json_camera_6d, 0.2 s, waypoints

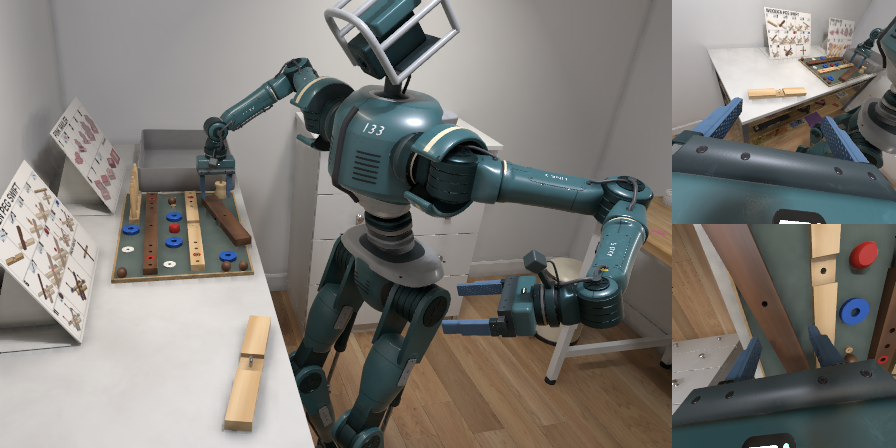R -376 -95 1703, -10 89 44, -94 7 -34, 66. L 199 136 888, -89 10 45, 38 -38 84, 110. Base. Camera 796, 10 -89 -44
{"right": {"position": [-0.376, -0.095, 1.703], "rotation": [0.332, 0.449, -0.830, -0.938, 0.067, -0.339], "gripper": 0.066}, "left": {"position": [0.199, 0.136, 0.888], "rotation": [-0.255, -0.921, -0.294, 0.384, -0.375, 0.844], "gripper": 0.110}, "base": [0.000, 0.000, 0.000]}

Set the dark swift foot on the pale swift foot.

{"right": {"position": [-0.374, -0.091, 1.706], "rotation": [0.331, 0.448, -0.830, -0.939, 0.070, -0.336], "gripper": 0.066}, "left": {"position": [0.199, 0.135, 0.888], "rotation": [-0.255, -0.921, -0.294, 0.384, -0.375, 0.844], "gripper": 0.110}, "base": [0.000, 0.000, 0.000]}
